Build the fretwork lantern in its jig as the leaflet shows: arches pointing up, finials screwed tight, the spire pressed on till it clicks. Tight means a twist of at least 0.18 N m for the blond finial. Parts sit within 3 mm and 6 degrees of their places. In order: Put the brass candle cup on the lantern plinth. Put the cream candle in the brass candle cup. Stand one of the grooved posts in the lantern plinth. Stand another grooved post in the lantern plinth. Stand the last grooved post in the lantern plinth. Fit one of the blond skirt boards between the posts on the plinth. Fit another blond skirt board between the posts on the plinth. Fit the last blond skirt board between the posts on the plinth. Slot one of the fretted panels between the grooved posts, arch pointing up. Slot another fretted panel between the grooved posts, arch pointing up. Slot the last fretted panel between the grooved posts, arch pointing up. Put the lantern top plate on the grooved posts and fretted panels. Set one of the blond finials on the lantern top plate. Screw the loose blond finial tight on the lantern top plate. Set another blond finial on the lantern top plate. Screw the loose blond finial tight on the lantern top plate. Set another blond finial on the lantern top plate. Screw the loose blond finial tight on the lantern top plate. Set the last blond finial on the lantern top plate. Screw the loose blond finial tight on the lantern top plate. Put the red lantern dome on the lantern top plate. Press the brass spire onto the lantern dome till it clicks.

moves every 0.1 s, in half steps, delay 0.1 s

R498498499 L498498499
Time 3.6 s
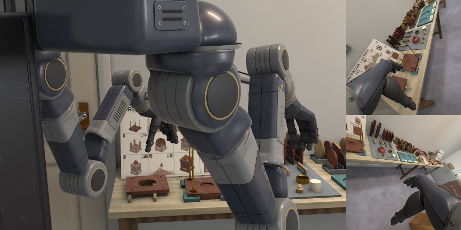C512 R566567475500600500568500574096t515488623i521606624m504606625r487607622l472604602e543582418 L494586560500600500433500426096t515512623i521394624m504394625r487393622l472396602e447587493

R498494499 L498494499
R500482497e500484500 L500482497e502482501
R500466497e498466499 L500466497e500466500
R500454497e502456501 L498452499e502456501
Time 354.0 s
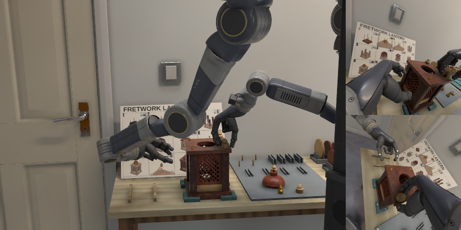C512 R546595590501600500414501552034t515522625i524571625m506572625r490540561l479539556e638571554 L498605592586549514503522402051t515486625i524420626m506420626r490460566l479461559e511558523

R503500500499400502500
R503500500500392500500r500500502l500500502
R503500500500388500500r500501501l500500501
R503498500499388502500r500501501
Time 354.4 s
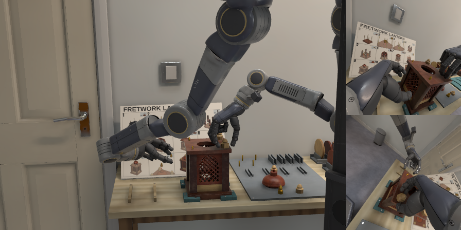C512 R546595590500600501403500478034t515522625i523571625m506572625r490539565l478539559e633570567 L498605592586549514503522402051t515486625i524420626m506420626r490460566l479461559e511558523

R504498498497390500500r500501501
R504498498498394499500e450456609
R503498497498406499500
R504498498498428499500
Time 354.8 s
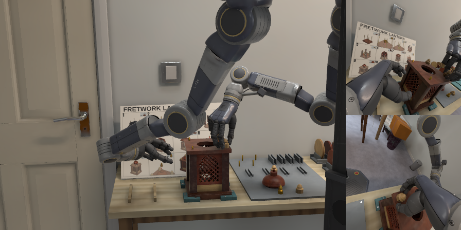C512 R546595590499600501448500414034t515522625i523571625m506572625r490540566l478539559e623562588 L498606593586549513503522402051t515486625i524420626m506420626r490460566l479461559e512558523

R504498498498462499500
R503498500500488500500
R504498498
hold
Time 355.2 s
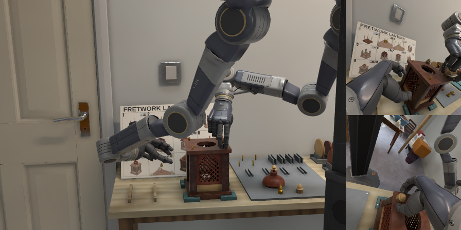C512 R546595590500600500471500404034t515522625i523571625m506572625r490540566l478539559e620560592 L498606592586549513503522402051t515486625i524420626m506420626r490460566l479461559e512558523

Rt500506500i500495500m500495500
R501500498
Rt500505500i500495500m500495500
R501498498t500505500i500495500m500495500
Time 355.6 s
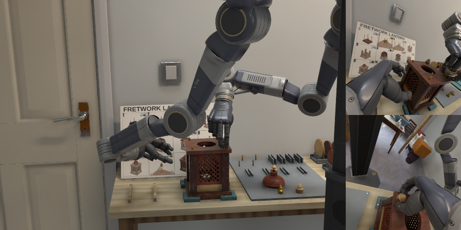C512 R546595590500600500471500404025t515526625i523567625m506567625r490540566l478539559e620560592 L498606592586549513503522402051t515486625i524420626m506420626r490460566l479461559e512558523

R503498500500502500500t500500499i500495500m500495500
Rt500499500i500495500m500495500
R501498498500506500500t500503499i500499499m500499499
R503498500500520500500t501513497i499496498m500496498r500500499l501500499
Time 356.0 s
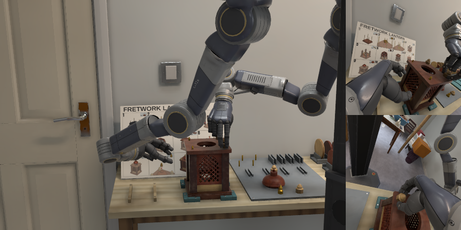C512 R546595590500600500470500405022t515526625i524563626m506563626r490540566l478539559e620560591 L498606592586549514503522402051t515486625i524420626m506420626r490460566l479461559e512558523

R503500500500538500500t502521494i499493497m500493496r500500497l501500497
R501498498500558500500t503523493i499490497m500490496
R503498497500574500500r500500497l501500497
R503498497502580501500i498490497r500500497l501501497
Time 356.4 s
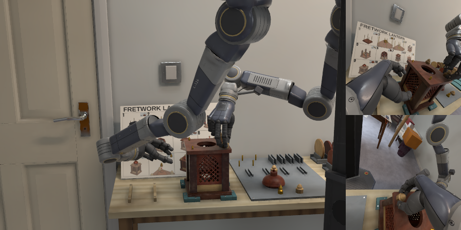C512 R546595590500600500439500420018t515529624i524562625m506563625r490540563l479539557e627566582 L498606593586549513503522402051t515486625i524420626m506420626r490460566l479461559e512558523

R501498498502580501500
R501500498500580500500r500500497l500500498
R501500498500582500500t503520493l500500498
R501500498500580500500t503520494r500501497l500500498
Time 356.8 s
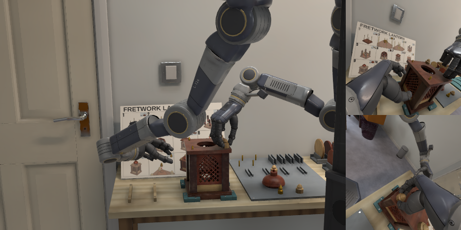C512 R546595590500600500405500470018t514529624i524562625m506563625r491540560l479540554e634570565 L498605592586549513503522402051t515486625i524420626m506420626r490460566l479461559e511558523

R501500498500580500500l500501498
R500500500500580500500
R501500498501580498500t504521493r499501499l500501499
R503500500501582498500l500501499
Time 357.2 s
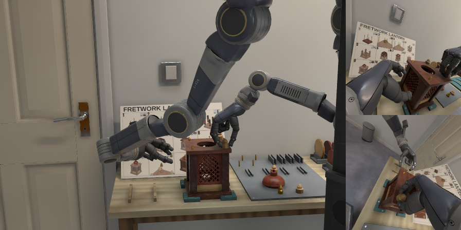C512 R546595590500600499404500529018t515529624i524562625m506563625r491541557l479541552e638571555 L498605592586549514503522402051t515486625i524420626m506420626r490460566l479461559e511558523

R503500500500582500500r499501499
R503500500500582500500r500501499
R503498500500582500500
R503498500500582500500
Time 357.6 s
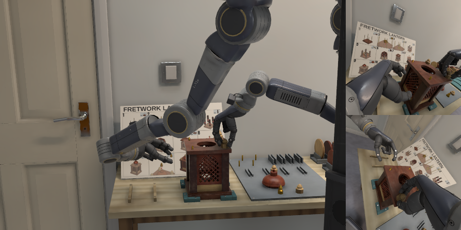C512 R546595590500600500439500579018t515529624i524562625m506563625r490542556l478541551e635571560 L498605592586549514503522402051t515486625i524420626m506420626r490460566l479461559e511558523

R503500500500582500500
R503500500500582500500
R503498500500576500500
R503498500500560500500
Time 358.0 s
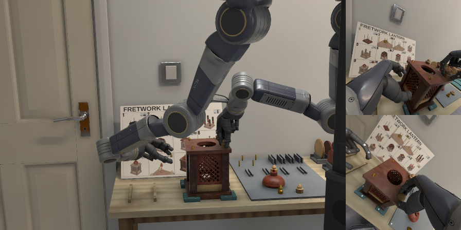C512 R546595590499600500495500600018t516529624i524562625m506563625r490542556l478541551e621568571 L498606592586549513503522402051t515486625i524420626m506420626r490460566l479461559e511558523

R503500500498542499500t502520494r500501500
R504498501498522499500t502515496i499493498m499493497
hold
Rm500493497
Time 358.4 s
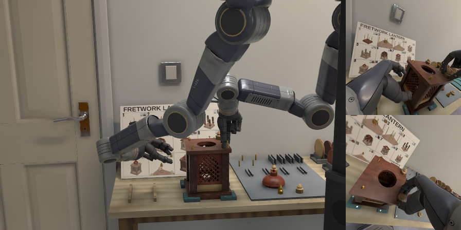C512 R546595590500600500521500598018t516529624i524562625m506563625r490543556l478541551e615566572 L498606592586549513503522402051t515486625i524420626m506420626r490460566l479461559e512558523

Rt502517495
Rt501512497i499495499m500495498
R503500500t500503500i500499500m499499500
R503500500500490500500t500499500i500501500m499501500e508502506
R503500500500462500500t500498500i500503500m500503500e535510498
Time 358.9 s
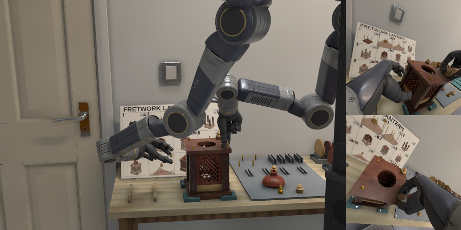C512 R546595590500600500520500598020t515528625i524563625m506563625r490543556l478541551e616566573 L498606592586549514503522402051t515486625i524420626m506420626r490460566l479461559e512558523

R504500498500434500500t500497500i500504500m500504500
R504500498499412502500t500496500i500506500m500506500r500499501l500500501
R504500498499400502500t500496500i500506500m500505500r500498503l500499503
R503500497502402501500r500497504l501497504
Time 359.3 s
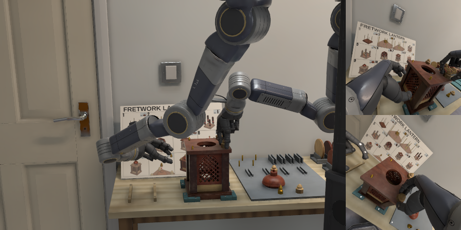C512 R546595590501600499467501594029t516524625i524568625m506569625r490542557l478541551e632570564 L498606592586549513503522402051t515486625i524420626m506420626r490460566l479461559e512558523

R501498498503406503500m501502500r500499506l501498505
R500498500500408503500
R500498500500408503500t499500500r500500502l500500502
R502500501500404503500r500500502l500500502
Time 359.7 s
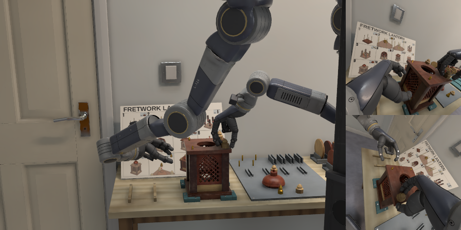C512 R546595590501600500414501550034t516522625i524571625m506571625r490541563l479539557e638571555 L498605592586549514503522402051t515486625i524420626m506420626r490460566l479461559e511558523

R503500500500398500500r500500502
R503498500500392500500l500500502
R503498500499390502500r500500502
R503498500497388500500e464476614
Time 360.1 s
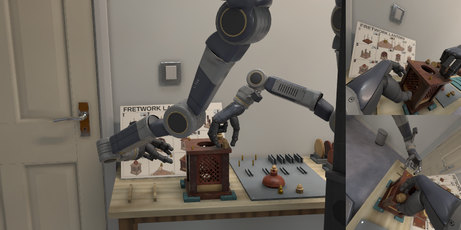C512 R546595590500600501403500476034t515522625i524571625m507571625r490541565l479539559e633570568 L498605592586549514503522402051t515486625i524420626m506420626r490460566l479461559e511558523

R503498497498388499500
R503498500498394499500
R503498500498408499500
R504498498500432500500
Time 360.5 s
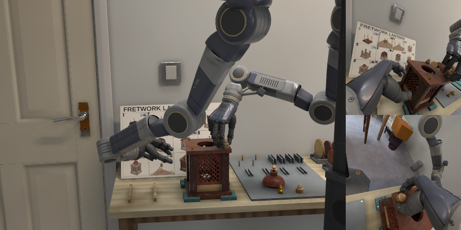C512 R546595590500600500450500413034t515522625i524571625m506571625r490541566l478539559e623562589 L498606593586549513503522402051t515486625i524420626m506420626r490460566l479461559e512558523

R503498497499466502500
hold
hold
hold
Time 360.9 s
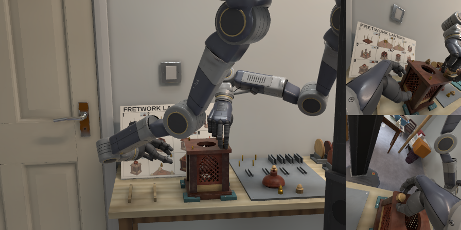C512 R546595590499600500471500404034t515522625i524571625m507571625r490541566l478539559e620560592 L498606592586549513503522402051t515486625i524420626m506420626r490460566l479461559e512558523

Rt500507500i500495500m500495500
hold
Rt500506500i500495500m500495500
Rt500506500i500495500m500495500
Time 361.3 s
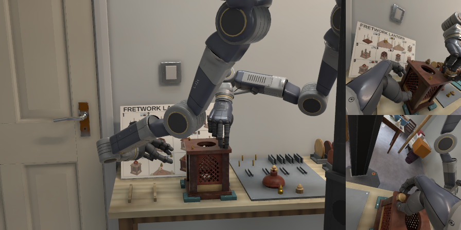C512 R546595590499600500471500404024t515527625i524567625m506567625r490541566l478539559e620560592 L498606592586549513503522402051t515486625i524420626m506420626r490460566l479461559e512558523

Rt500500499i500495500m500495500
R503498497500504500500i500494500m500495500
R501500498500516500500t501507498i499498499m500498499
R503500500500534500500t502517496i499496498m500496497r500500498l501501499
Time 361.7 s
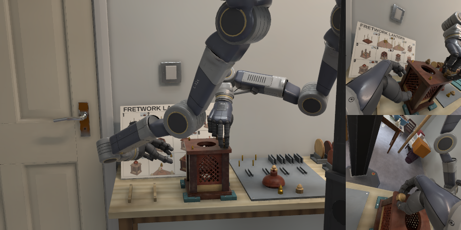C512 R546595590500600500468500405021t515527624i524562626m507563626r490541566l478539559e621560591 L498606592586549513503522402051t515486625i524420626m506420626r490460566l479461559e512558523

R503500500500556500500t502524493i498493497m499492496r500500497l501500497
R503498500500572500500t502524492i498490497m499490496l501500497
R501498498500580500500r500500497
R500498497500582500500t503522493m500489496r500500497l500500498
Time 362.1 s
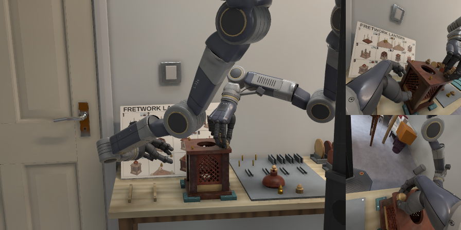C512 R546595590500600500430500428018t515531624i524563625m506564625r490540563l479539557e629567579 L498606593586549513503522402051t515486625i524420626m506420626r490460566l479461559e512558523

R500498497502580501500l500500498
R501500498503580500500r500500497l500501498
R500500500500580500500
R500498500500580500500r500501497l500501498
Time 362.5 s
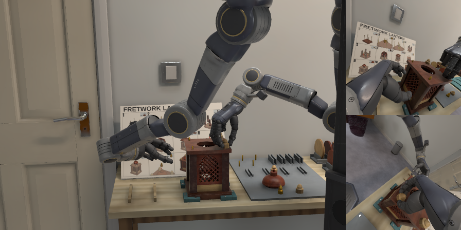C512 R546595590500600500402500482018t515530624i524562625m507564625r491540560l479540554e635571562 L498605592586549513503522402051t515486625i524420626m506420626r490460566l479461559e511558523

R501498498500580500500
R500500500500580500500
R500500500500582500500r499501498l500501498
R503500500501582498500
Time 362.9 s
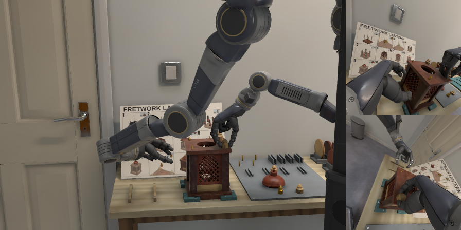C512 R546595590500600499409500541018t515530624i524562625m507564625r491541558l479540552e638571554 L498605592586549514503522402051t515486625i524420626m506420626r490460566l479461559e511558523

R503500500501580498500
R502500501500582500500
R502500501500582500500
R504500501500582500500e438490571
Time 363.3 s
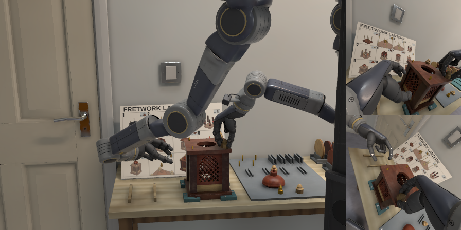C512 R546595590500600500449500586018t515530624i524562625m507564625r490542556l478541551e633571563 L498605592586549514503522402051t515486625i524420626m506420626r490460566l479461559e511558523

R504500501500582500500
R503500500501580498500
R503498500500566497500
R504498501498546499500
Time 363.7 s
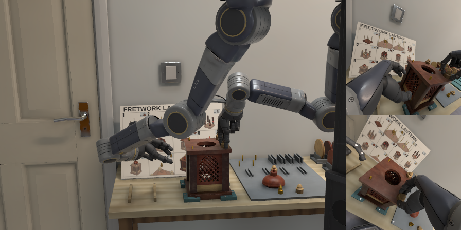C512 R546595590500600501505499600018t515530624i524562625m507564625r490542556l478541551e618567573 L498606592586549513503522402051t515486625i524420626m506420626r490460566l479461559e512558523

R504498501497524500500
hold
R504498501500502500500
hold
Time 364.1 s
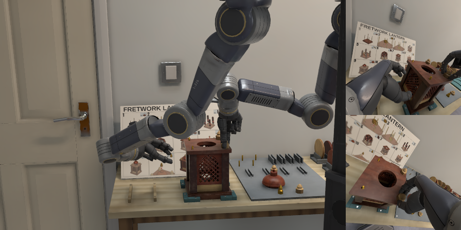C512 R546595590500600500520500598018t515530625i524562625m507564625r490542556l478541551e615566573 L498606592586549513503522402051t515486625i524420626m506420626r490460566l479461559e512558523

hold
R503500500t501517495i499493498m499492497r500501500
R503500500500494500500t500506499i500498499m500497499
R503500500500468500500t500499500i500501500m500501500r500499500
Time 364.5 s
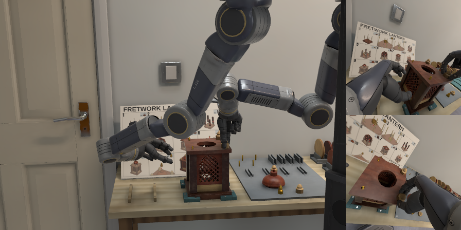C512 R546595590500600501519500598018t515530625i524563625m506564625r490542556l478541551e615566573 L498606592586549514503522402051t515486625i524420626m506420626r490460566l479461559e512558523

R504500498498438499500t500498500i500502500m500502500r500499500
R504502498498414499500t500497500i500503500m500504500
R504502498499402502500t500497500i500504500m500504500
R504500498500400503500t500494499i500507500m500505500r500500503l500499501
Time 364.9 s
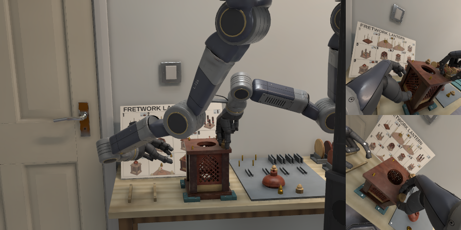C512 R546596590501600499462501592026t515526625i524566625m507568625r490541556l478541551e631570566 L498606592586549513503522402051t515486625i524420626m506420626r490460566l479461559e512558523

R503498497502404501500t500496499i500505500r500499503l500498505
R501496498502408501500r500499507l500499504
R500498500500408503500
R502498501500406503500r500500504l501499505
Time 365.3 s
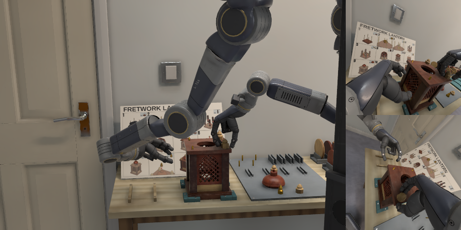C512 R546595590501600500411501546034t515522624i524571625m507571626r490540563l478540555e638571555 L498605592586549514503522402051t515486625i524420626m506420626r490460566l479461559e512558523

R502500501500400503500r500500502l501499504
R503498500499394502500r500500502
R503498500499390502500r500500502l500500501
R503498500499388502500e467476616
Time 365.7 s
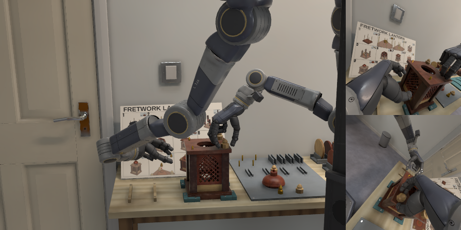C512 R546595590500600501405500470034t515522624i524571625m507571626r490540565l479539559e634570567 L498605592586549514503522402051t515486625i524420626m506420626r490460566l479461559e512558523

R501498498498388499500
R503498500498392499500
R503498497498404499500
R503498497500426500500
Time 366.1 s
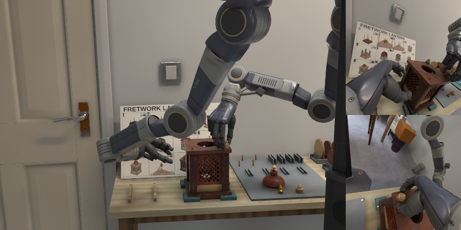C512 R546595590500600500454500411034t515522624i524571625m507571626r490540566l478539559e624562590 L498606593586549513503522402051t515486625i524420626m506420626r490460566l479461559e512558523

R504498498500458500500
hold
R503498500
hold
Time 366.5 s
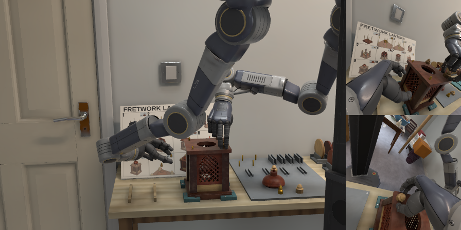C512 R546595590500600500471500404034t515522624i524571625m507571626r490540566l478539559e621559593 L498606592586549513503522402051t515486625i524420626m506420626r490460566l479461559e512558523

Rt500504501i500495500m500495500
hold
Rt500504500i500495500m500494500
Rt500506500i500495500m500494500
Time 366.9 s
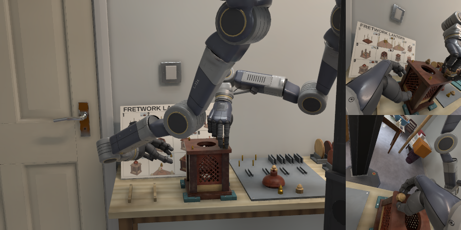C512 R546595590500600500471500404025t515526625i524566625m507566626r490540566l478539559e620559593 L498606592586549513503522402051t515486625i524420626m506420626r490460566l479461559e512558523

R504500498500502500500t500506500i500495500m500494500
Ri499494500m500499500
R503500500500504500500t500505498i499498499m500497498
R503500500500518500500t501514496i499495498m499493497r500500497l501501498
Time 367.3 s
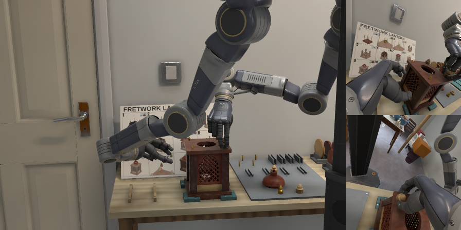C512 R546595590500600500469500405020t515528625i524563626m507564626r490540566l478539559e621559593 L498606592586549514503522402051t515486625i524420626m506420626r490460566l479461559e512558523

R503500500500536500500t502519494i498492497m499490496
R503498500500556500500t502514496i499493498m499492497r500500497l501501497
R501498498500574500500r500500497
R501498498502580501500r500500497l500500498
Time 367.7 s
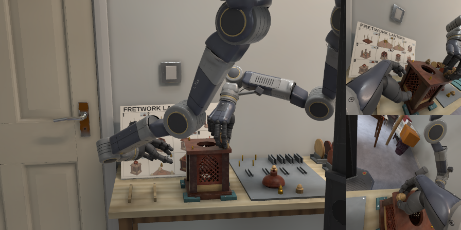C512 R546595590500600500435500424018t515530624i524563625m505563625r490540562l479540556e628565584 L498606593586549513503522402051t515486625i524420626m506420626r490460566l479461559e512558523

R501498498502580501500r500500497l500500498
R501500498500580500500t502516495i498492497m500492497r500500497l500500498
R501500498500580500500t503518494i498491497m500491496l500501498
R501498498500580500500t503520493i498490497r500501497l500501498
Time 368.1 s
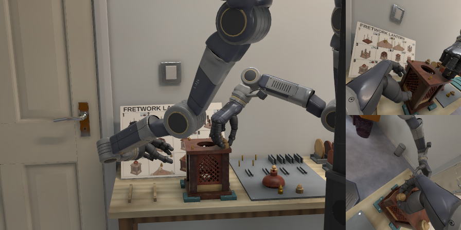C512 R546595590500600500403500475017t515530624i524563625m505562625r490540559l479540554e634570566 L498605592586549513503522402051t515486625i524420626m506420626r490460566l479461559e512558523

R501498498500580500500m500491496l500501498
R501498498500582500500l500501498
R500498497502582501500r500501499
R500498497503580500500
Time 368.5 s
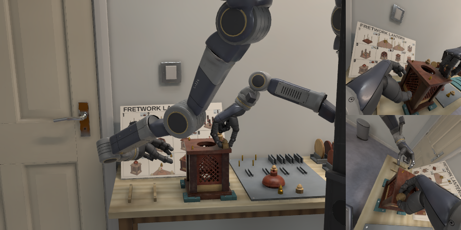C512 R546595590500600500407500536017t515530624i524563625m505562625r490541557l478542551e638571554 L498605592586549513503522402051t515486625i524420626m506420626r490460566l479461559e511558523

R500498497501580498500
R500498500500580500500r499501499
R500498500500580500500
R500498500500582500500
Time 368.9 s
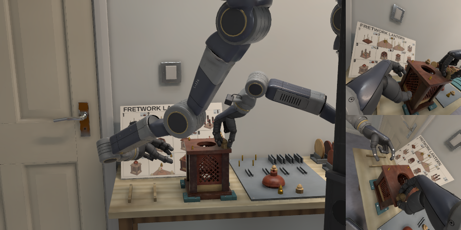C512 R546595590500600500443500582017t515530624i524563625m505562625r490542556l478542551e635571560 L498605592586549513503522402051t515486625i524420626m506420626r490460566l479461559e511558523

R500498500500582500500
R500498500500582497500
R500498500500578497500e418478554
R500498500500564497500
